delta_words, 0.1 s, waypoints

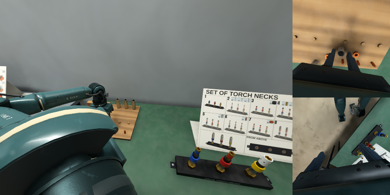R 326 149 -57, 0 100 0, -64 0 76, 110. L -244 439 442, 0 100 0, 97 0 -25, 35. Base. Head 50 32. Camera 490, 0 53 85, 100 0 0

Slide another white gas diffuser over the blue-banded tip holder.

R right 0 L down 14 near 1 tipaway 1 B501500500 E495500
